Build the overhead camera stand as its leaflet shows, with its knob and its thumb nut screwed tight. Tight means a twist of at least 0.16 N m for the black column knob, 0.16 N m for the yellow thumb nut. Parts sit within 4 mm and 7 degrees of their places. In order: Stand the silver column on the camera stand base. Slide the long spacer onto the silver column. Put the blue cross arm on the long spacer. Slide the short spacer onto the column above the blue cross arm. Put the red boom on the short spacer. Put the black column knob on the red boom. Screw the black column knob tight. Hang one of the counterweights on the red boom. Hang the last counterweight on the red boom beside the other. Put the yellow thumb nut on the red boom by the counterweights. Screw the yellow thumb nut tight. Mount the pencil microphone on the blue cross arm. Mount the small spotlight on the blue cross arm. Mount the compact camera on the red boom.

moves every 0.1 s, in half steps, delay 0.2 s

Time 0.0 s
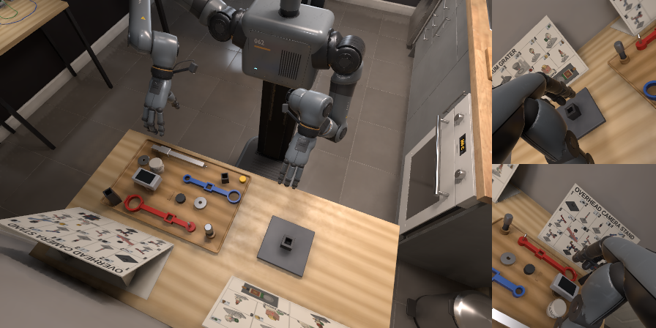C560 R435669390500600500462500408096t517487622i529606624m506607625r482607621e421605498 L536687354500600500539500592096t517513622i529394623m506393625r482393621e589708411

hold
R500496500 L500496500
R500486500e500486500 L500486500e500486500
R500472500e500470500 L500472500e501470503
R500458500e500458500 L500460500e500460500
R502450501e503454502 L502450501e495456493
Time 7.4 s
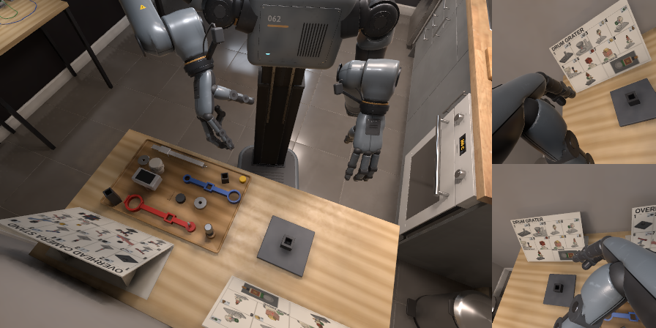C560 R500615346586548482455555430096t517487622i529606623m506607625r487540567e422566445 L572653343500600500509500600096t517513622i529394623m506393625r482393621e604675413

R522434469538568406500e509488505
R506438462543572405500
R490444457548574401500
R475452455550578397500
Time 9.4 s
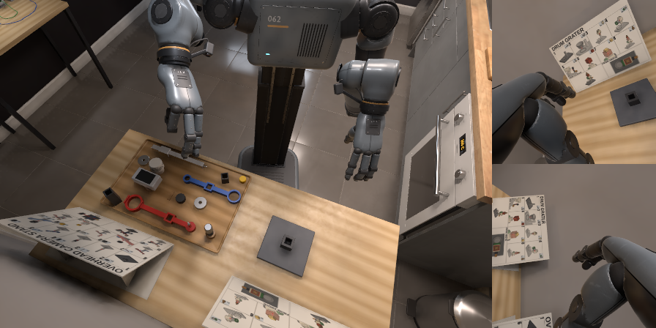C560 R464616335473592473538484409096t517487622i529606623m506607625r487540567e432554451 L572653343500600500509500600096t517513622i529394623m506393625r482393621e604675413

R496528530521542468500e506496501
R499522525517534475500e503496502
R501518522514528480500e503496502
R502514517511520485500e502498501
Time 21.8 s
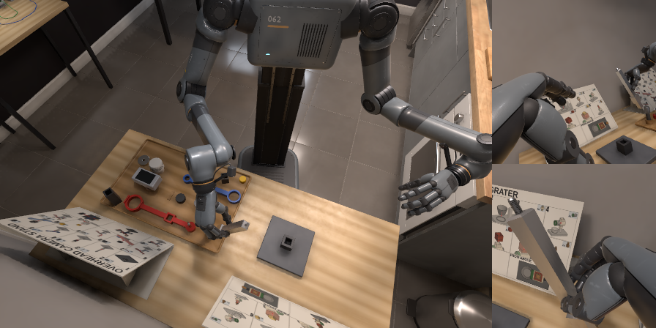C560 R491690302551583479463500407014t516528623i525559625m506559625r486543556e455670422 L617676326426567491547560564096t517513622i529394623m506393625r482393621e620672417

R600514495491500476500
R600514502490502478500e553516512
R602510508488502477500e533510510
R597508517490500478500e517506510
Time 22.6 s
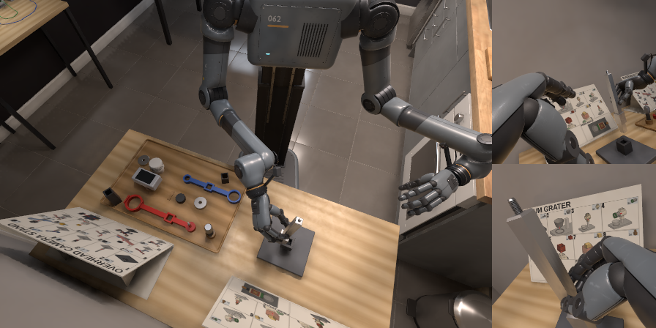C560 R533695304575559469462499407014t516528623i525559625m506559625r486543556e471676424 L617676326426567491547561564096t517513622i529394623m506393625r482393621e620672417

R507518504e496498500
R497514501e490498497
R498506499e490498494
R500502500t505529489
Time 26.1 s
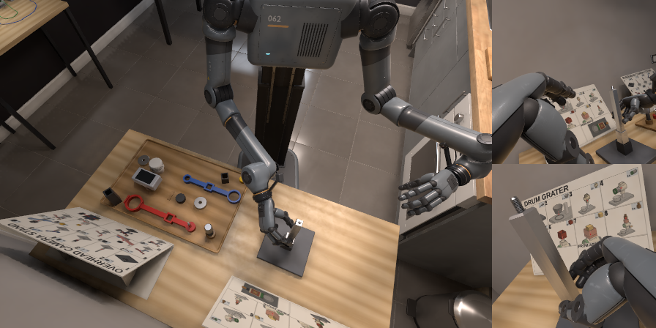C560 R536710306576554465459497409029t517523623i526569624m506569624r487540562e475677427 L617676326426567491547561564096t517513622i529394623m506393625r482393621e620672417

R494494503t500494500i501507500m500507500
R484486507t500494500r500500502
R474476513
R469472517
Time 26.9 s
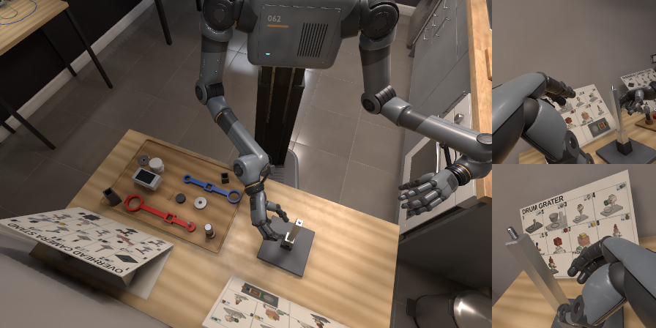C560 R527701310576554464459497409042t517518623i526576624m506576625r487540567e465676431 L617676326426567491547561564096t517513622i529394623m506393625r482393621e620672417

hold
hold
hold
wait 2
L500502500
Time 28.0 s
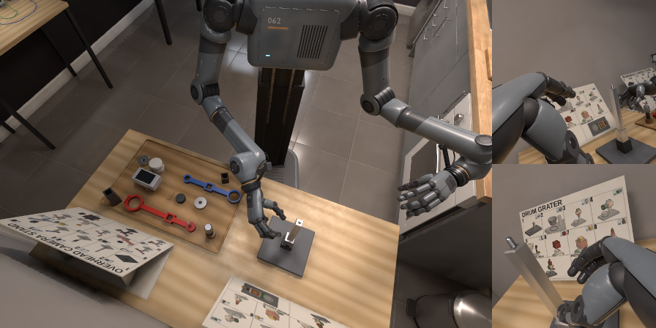C560 R526701310576554465459497409042t517518623i526576624m506576625r487540567e462677431 L617678326426567491547561564096t517513622i529394623m506393625r482393621e619674417

Re490526494 L500528500e500530500
Re488528493 L500532500e500534500
Re486530492 L500536500e500536500
Re486532492 L500538500e500538500
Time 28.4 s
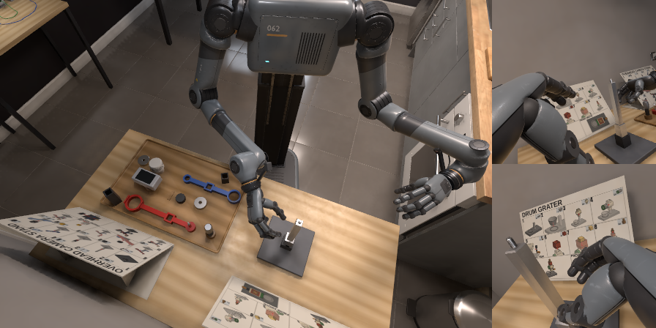C560 R526701310576554465459497409042t517518623i526576624m506576625r487540567e459683429 L617685326426567491547561564096t517513622i529394623m506393625r482393621e619681417

Re489534491 L500540500e500540500
Re487534490 L500542500e500542500
Re488534489 L500544500e500542500
Re490534490 L500544500e500542500
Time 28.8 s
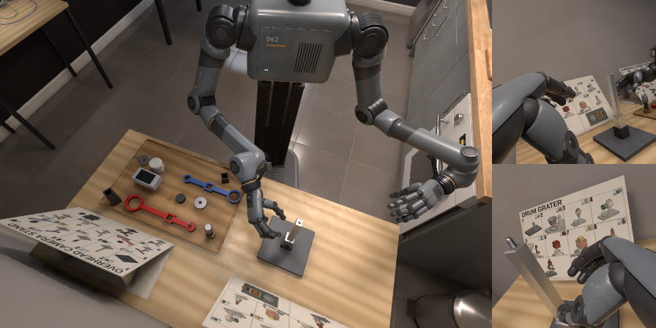C560 R526701310576554464459497409042t517518623i526576624m506576625r487540567e457690427 L617694326426567491547561564096t517513622i529394623m506393625r482393621e619689417

Re491534488 L500542500e500542500
Re489534487 L499542502e500542500
Re490534485 L499542502e500542500
Re492534486 L500540500e500542500
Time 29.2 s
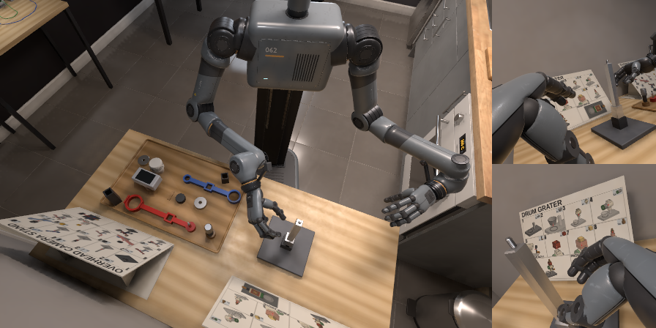C560 R526701310576554465459497409042t517518623i526576624m506576625r487540567e455698425 L617703326426567491547561564096t517513622i529394623m506393625r482393621e619698417

Re493534484 L500536500e500540500
Re493532484 L500534500e500540500
Re492528486 L500532500e500536500
Re494524487 L500528500e500530500
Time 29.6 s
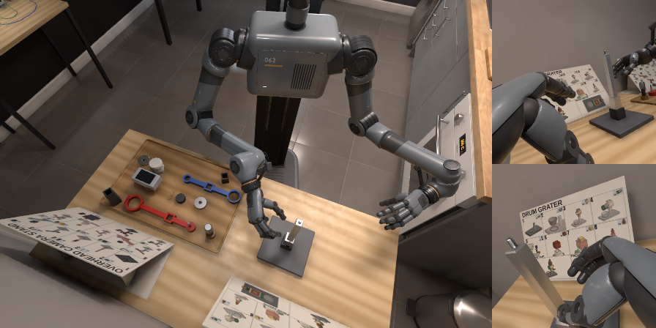C560 R526701310576554465459497409042t517518623i526576624m506576625r487540567e453705421 L617712326426567491547561564096t517513622i529394623m506393625r482393621e619707417

R500500500e496520491 L500522500e500524500
Re497516494 L500518500e500518500
R500502500 L500516500e500514500
L500512500e500510500
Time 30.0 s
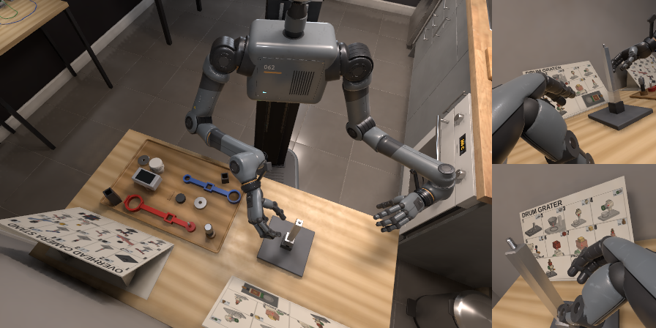C560 R526701310576554465459497409042t517518623i526576624m506576625r487540567e452709419 L617717326426567491547561564096t517513622i529394623m506393625r482393621e619713417

hold
hold
R487500502500502500500
R473502503
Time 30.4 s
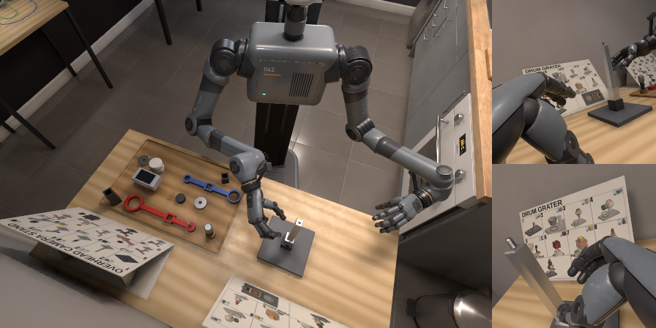C560 R526701310576554465459497409042t517518623i526576624m506576625r487540567e452710418 L617718326426567491547561564096t517513622i529394623m506393625r482393621e619714417

R452502503501504503500
R432504502502506504500
R411506506504508505500e451482532
R399506511504508505500t500497500i500503500m500503500e445476540
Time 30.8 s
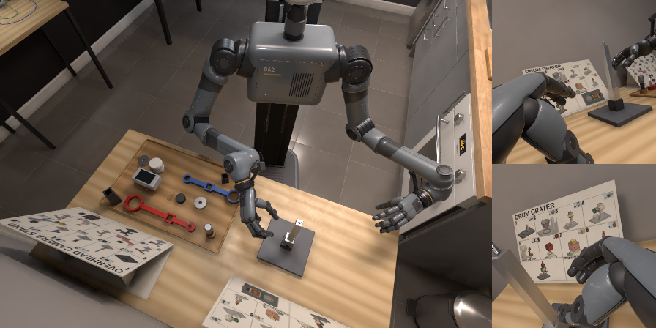C560 R516701310574556463457497410042t517518623i526576624m506576625r487540567e447709422 L617718326426567491547561564096t517513622i529394623m506393625r482393621e619714417

R394506515503508506500t500495500i500505500m500505500e445472547
R395506518503510506500t500496500e449470549
R397506519504510505500
R397504519504510505500
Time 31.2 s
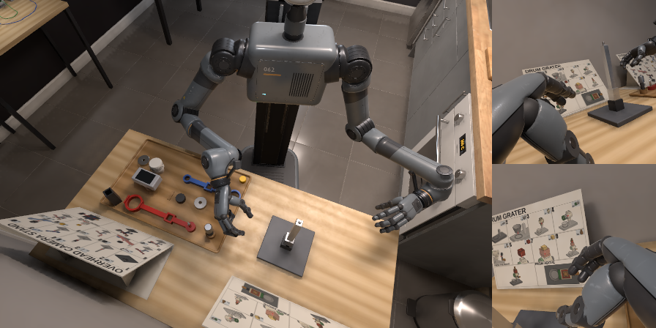C560 R490703313568560459450498414050t517514623i527580624m506580625r487540567e435703432 L617718326426567491547561564096t517513622i529394623m506393625r482393621e619714417

R397506519503508506500
R397508522503508506500
R397506522504510505500
R400504521504510505500e468456544
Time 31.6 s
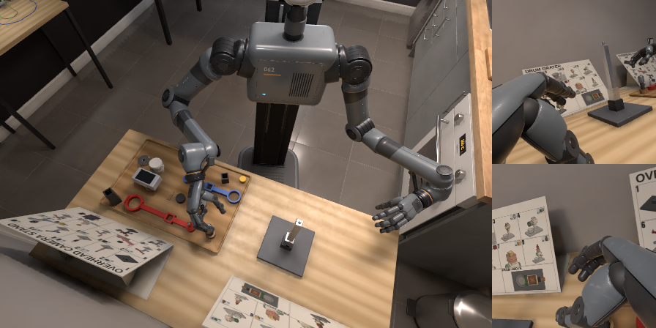C560 R468704318563564456444498417051t517513623i527581624m506581625r487540567e427696443 L617718326426567491547561564096t517513622i529394623m506393625r482393621e619714417

R397504522506510506500
R395504522506510506500
R395504525504510505500
R396502528504508505500
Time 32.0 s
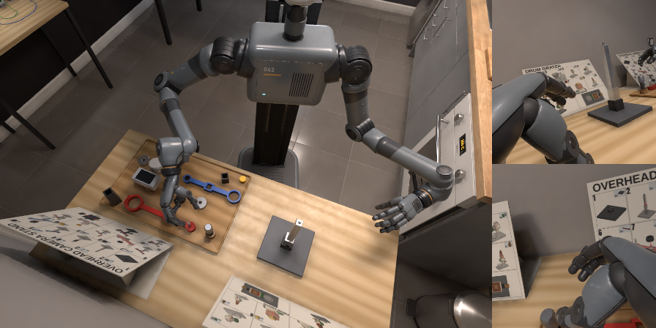C560 R448705321558567455439499421051t517513623i527581624m506581625r487540567e420686452 L617718326426567491547561564096t517513622i529394623m506393625r482393621e619714417

R398504529504508505500
R402504529504510505500
R400506533506510506500e490460529
R401506535506510506500e489456526
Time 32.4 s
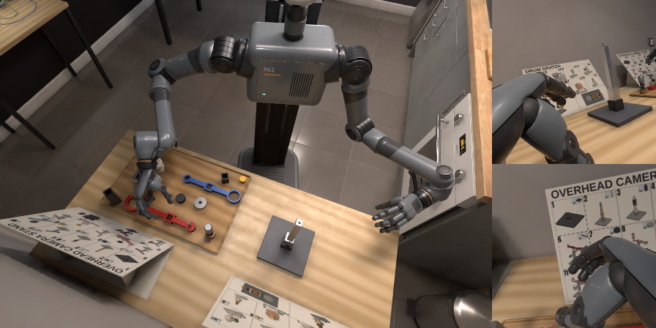C560 R422706328552571453433499425051t517513623i527581624m506581625r487540567e417678460 L617718326426567491547561564096t517513622i529394623m506393625r482393621e619714417

R399506534504510505500
R398508533504510505500
R398508536506510506500
R403508541507508504500
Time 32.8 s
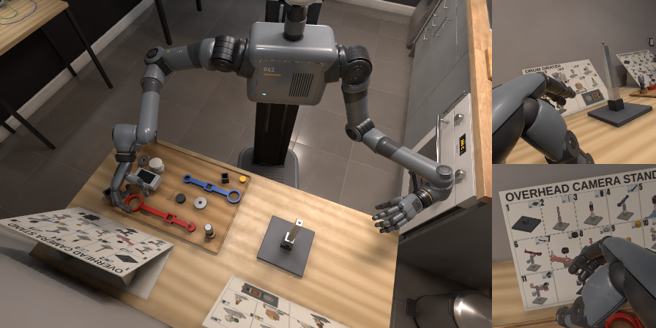C560 R400708336546575452428499430051t517513623i527581624m506581625r487540567e416669465 L617718326426567491547561564096t517513622i529394623m506393625r482393621e619714417

R406508543505508503500
R407506541504510505500
R420510535504508505500e497488501
R440514528505506503500
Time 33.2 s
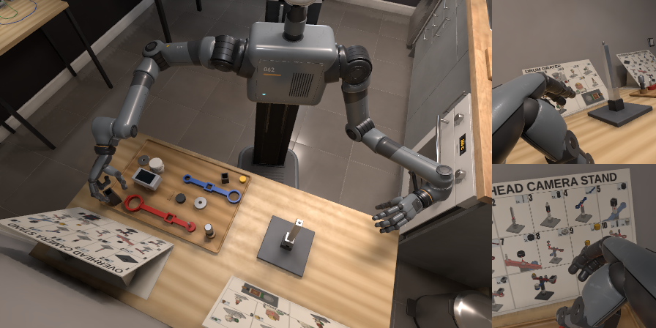C560 R381709344541577452424500435051t517513623i527581624m506581625r487540567e415666467 L617718326426567491547561564096t517513622i529394623m506393625r482393621e619714417

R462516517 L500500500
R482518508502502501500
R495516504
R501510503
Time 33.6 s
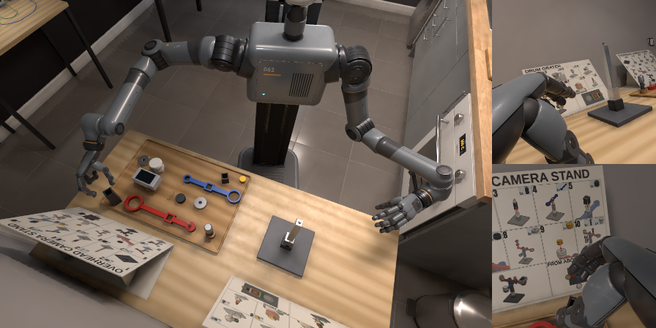C560 R372713348539579452423500437051t517513623i527581624m506581625r487540567e415665466 L617718326426567491547561564096t517513622i529394623m506393625r482393621e619714417

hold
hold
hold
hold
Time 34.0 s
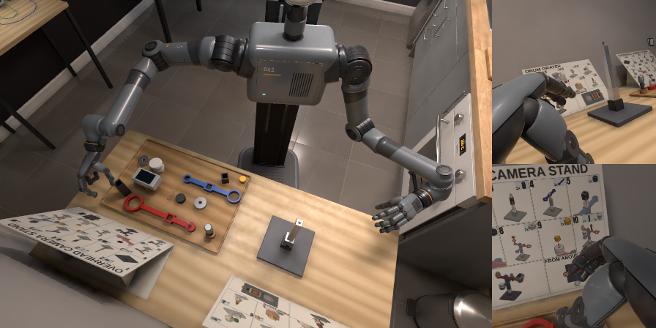C560 R372714348539579452422500437051t517513623i527581624m506581625r487540567e415666466 L617718326426567491547561564096t517513622i529394623m506393625r482393621e619714417

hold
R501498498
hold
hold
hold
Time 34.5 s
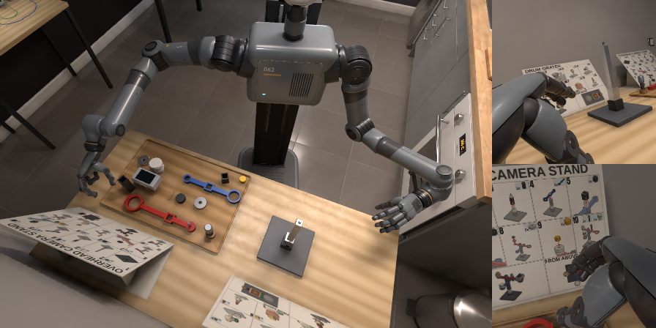C560 R372714348539579452422500437051t517513623i527581624m506581625r487540567e415665466 L617718326426567491547561564096t517513622i529394623m506393625r482393621e619714417

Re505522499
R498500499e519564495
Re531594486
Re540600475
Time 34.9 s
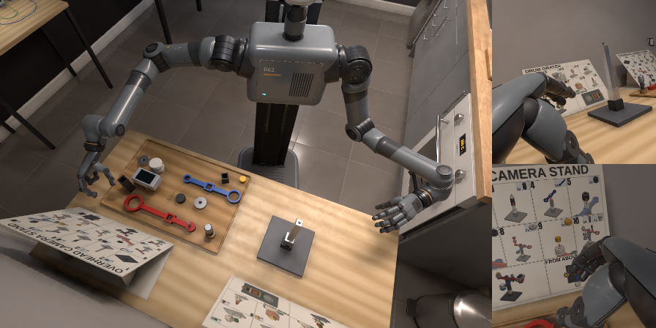C560 R372714348539579452422500437051t517513623i527581624m506581625r487540567e417672465 L617718326426567491547561564096t517513622i529394623m506393625r482393621e619714417

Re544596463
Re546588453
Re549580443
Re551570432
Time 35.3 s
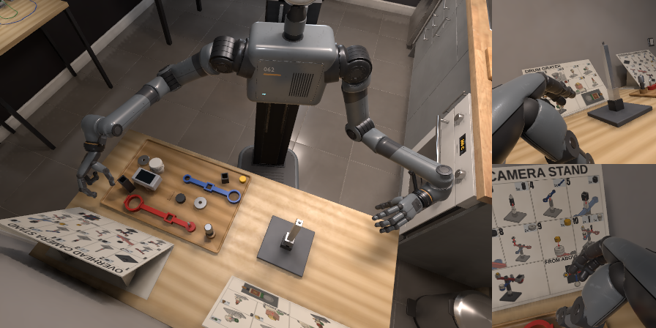C560 R372714348539579452422500437051t517513623i527581624m506581625r487540567e426693458 L617718326426567491547561564096t517513622i529394623m506393625r482393621e619715417

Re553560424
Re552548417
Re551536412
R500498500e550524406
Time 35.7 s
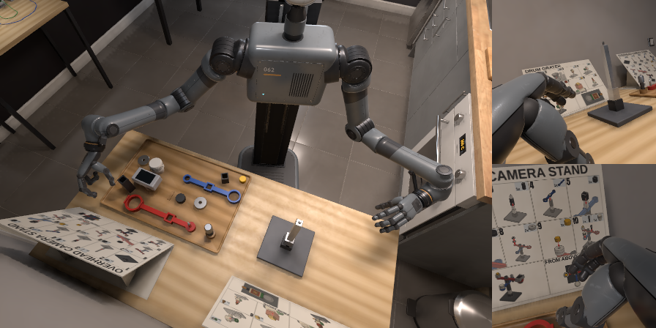C560 R372714348539579452422500437051t517513623i527581624m506581625r487540567e437706441 L617718326426567491547561564096t517513622i529394623m506393625r482393621e619714417

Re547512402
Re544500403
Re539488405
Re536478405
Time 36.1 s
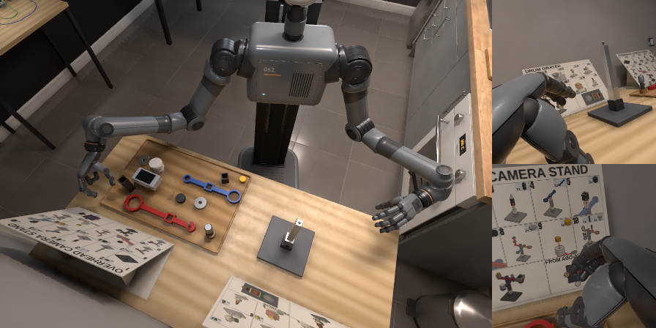C560 R372714348539578452422500437051t517513623i527581624m506581625r487540567e448709421 L617718326426567491547561564096t517513622i529394623m506393625r482393621e619714417

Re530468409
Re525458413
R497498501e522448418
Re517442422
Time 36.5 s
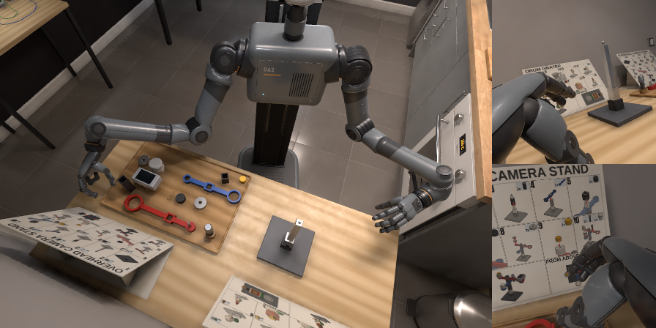C560 R372714348539578452423500437051t517513623i527581624m506581625r487540567e455703401 L617718326426567491547561564096t517513622i529394623m506393625r482393621e619715417

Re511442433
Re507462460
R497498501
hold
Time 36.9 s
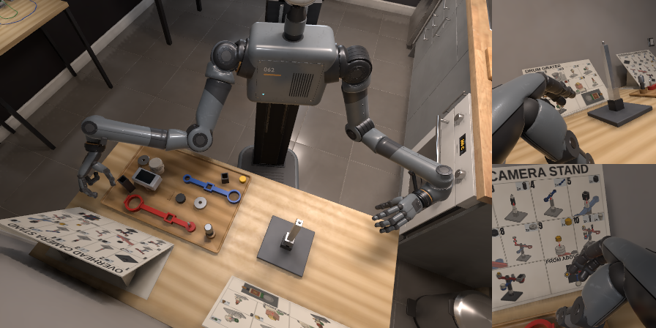C560 R372714347539578452423500437051t517513623i527581624m506581625r487540567e458692387 L617719326426567491547561564096t517513622i529394623m506393625r482393621e619715417

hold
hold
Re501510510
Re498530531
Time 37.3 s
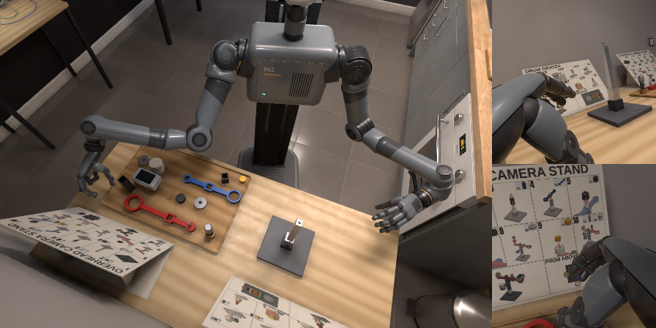C560 R372714348539579452423500437051t517513623i527581624m506581625r487540567e457691387 L617718326426567491547561564096t517513622i529394623m506393625r482393621e619714417

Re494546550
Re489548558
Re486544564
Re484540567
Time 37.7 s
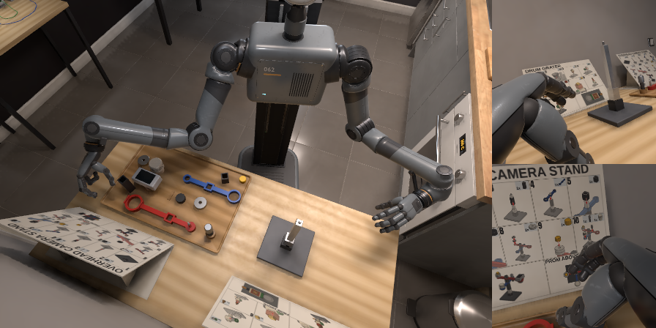C560 R372714348539579453423500437051t517513623i527581624m506581625r487540567e456700397 L617718326426567491547561564096t517513622i529394623m506393625r482393621e619714417

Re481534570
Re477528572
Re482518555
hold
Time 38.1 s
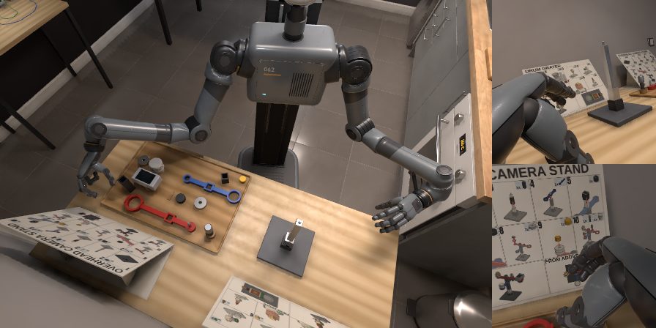C560 R372714348539579453423500437051t517513623i527581624m506581625r487540567e451707412 L617718326426567491547561564096t517513622i529394623m506393625r482393621e619714417

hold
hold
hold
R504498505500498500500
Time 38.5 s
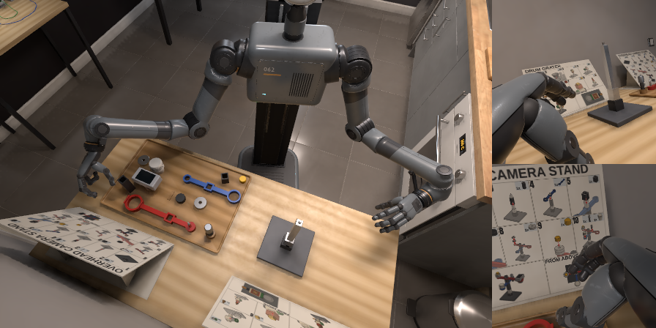C560 R372714348539579452422500437051t517513623i527581624m506581625r487540567e450708415 L617718326426567491547561564096t517513622i529394623m506393625r482393621e619714417

R510498510500496500500
R516498521500490500500
R521498528500484500500
R527498537500482500500
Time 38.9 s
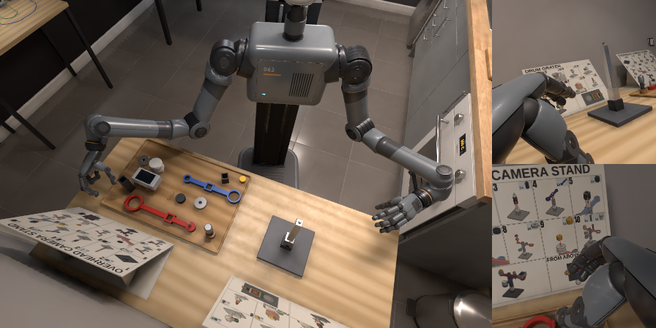C560 R374714350541579454425500434051t517513623i527581624m506581625r487540567e451709416 L617718326426567491547561564096t517513622i529394623m506393625r482393621e619714417

R532496541500480500500
R527498537500482500500
R521502528500486500500
R513504517501490498500
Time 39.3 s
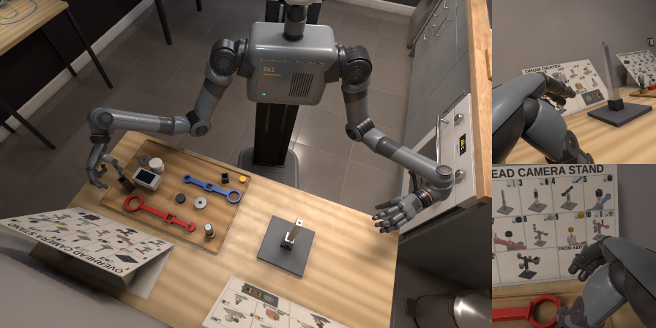C560 R380713358546579460435499424051t517513623i527581624m506581625r487540567e451711420 L617718326426567491547561564096t517513622i529394623m506393625r482393621e619714417

R507502508
R501500503
hold
R500500500
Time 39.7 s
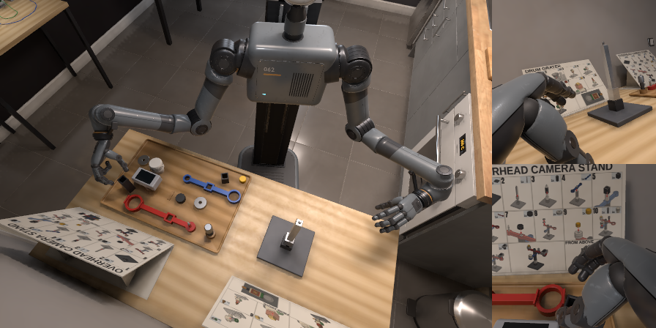C560 R382714361548579462438500422051t517513623i527581624m506581625r487540567e451711422 L617718326426567491547561564096t517513622i529394623m506393625r482393621e619714417

hold
R500502500
R500508500
R500518500
R501532498
R501544498
R500544500
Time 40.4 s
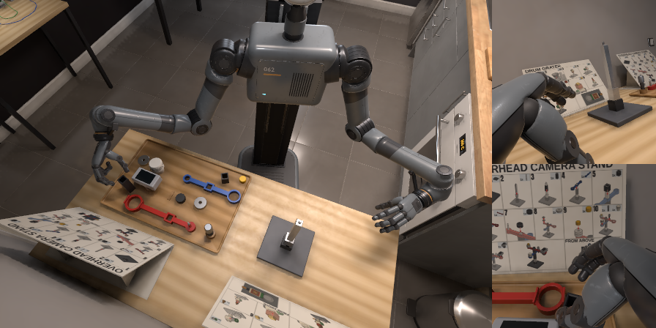C560 R382716361548579462438500422051t517513623i527581624m506581625r487540567e452712422 L617718326426567491547561564096t517513622i529394623m506393625r482393621e619714417

R500534500
R500524500
R501512498
R500504500
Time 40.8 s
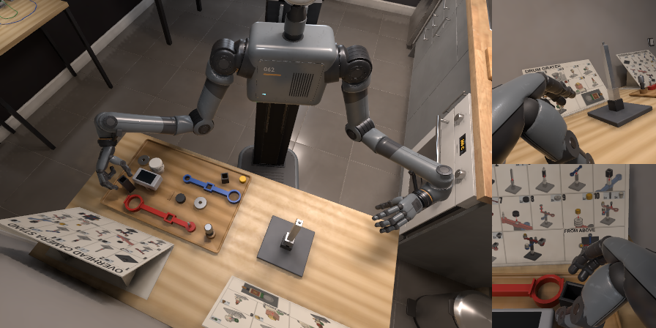C560 R382725361549579462438500421051t517513623i527581624m506581625r487540567e454713424 L617718326426567491547561564096t517513622i529394623m506393625r482393621e619714417

hold
Rt500504500i500497500m500497500
Rt500506500i500495500m500495500
Rm500495500
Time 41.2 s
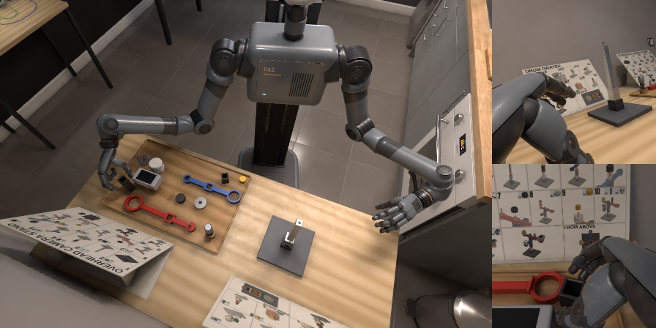C560 R382726361548579462438500422050t517514623i527580624m506580625r487540567e454713424 L617718326426567491547561564096t517513622i529394623m506393625r482393621e619714417

Rt500504500i500496500m500495500
Rt500503500i500496500m500495500
Rt500503500i500496500m500495500
Rt500503500i500496500m500495500
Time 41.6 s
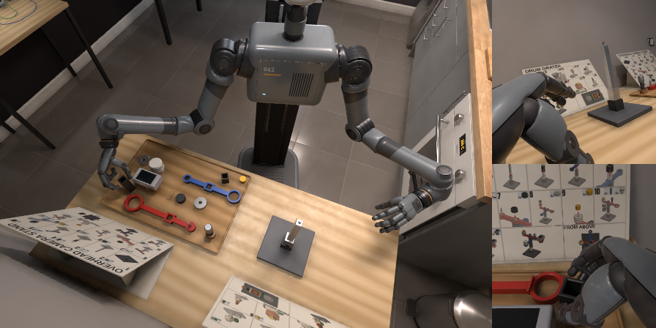C560 R382726360548579462438500422037t517520623i526574624m506573625r487540567e454713424 L617718326426567491547561564096t517513622i529394623m506393625r482393621e619714417

Rt500504500i500496500m500495500
Rt500504500i500496500m500495500
Rt500504500i500496500m500494500
Rt500499500i500496500m500499499
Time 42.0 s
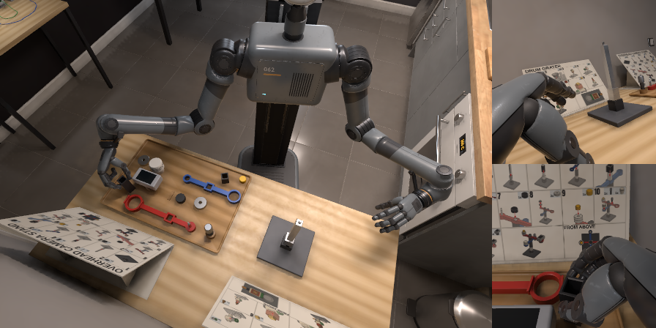C560 R382726361548579462438500422028t517523624i525569624m506567625r487540567e454713424 L617718326426567491547561564096t517513622i529394623m506393625r482393621e619714417

R500498500i500496500m500500499
R502496501i500496500
R502486501t500507499i500499500m500497499
R501476498t501518496i500495498m500492497r500500498
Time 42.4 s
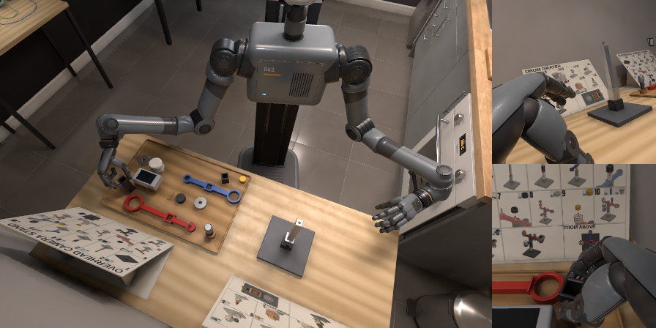C560 R382726361548579462438500422029t517521624i525565625m506567624r487540567e454713424 L617718326426567491547561564096t517513622i529394623m506393625r482393621e619714417

R501468498t503528492i499490496m500488495r500500497
R502466501t503529491i499487496m500486495r500500497
R501472503r500500497
R501480503m500486495r500500497
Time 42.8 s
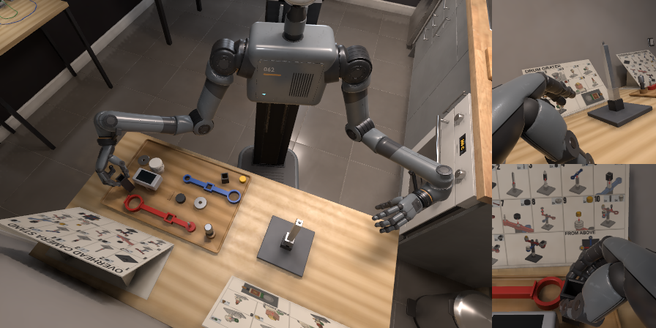C560 R383720360548579462438500422024t517525623i525565624m506566624r487540564e453713423 L617718326426567491547561564096t517513622i529394623m506393625r482393621e619714417

Ri499486496r500500497
R500498500r500500497
hold
Rm500486494r500501497
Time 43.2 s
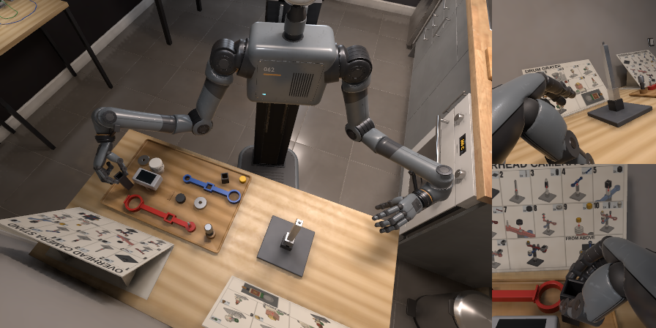C560 R383717361548579462438500422024t516525623i525565624m506566624r487540560e453712423 L617718326426567491547561564096t517513622i529394623m506393625r482393621e619714417

R501498498
R505492491
R513486482499498502500r500501499
R528476463
R540464447500498500500
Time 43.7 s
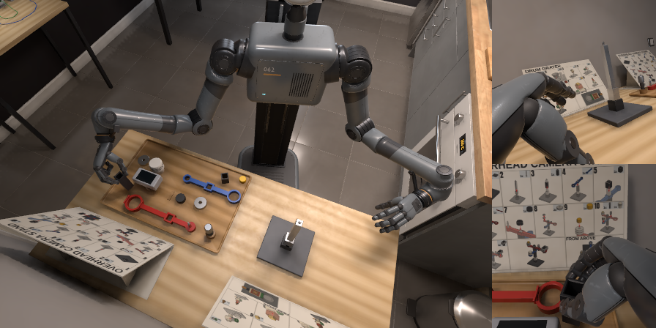C560 R383716359548579462438500421024t516525623i525565624m506566624r487541557e453712422 L617718326426567491547561564096t517513622i529394623m506393625r482393621e619714417

R551456435500496500500
R561454431499496502500e523494460
R567454432499496502500
R568452438500496500500
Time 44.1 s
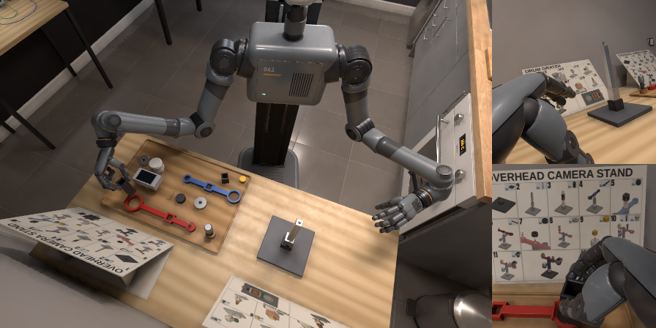C560 R395707345549579463440499420024t516525623i525565624m506566624r487542557e457711415 L617718326426567491547561564096t517513622i529394623m506393625r482393621e619714417

R570454443500496500500e509500492
R573456445499494502500e507500495
R575454446e506498494
R579452444500496500500e502496492
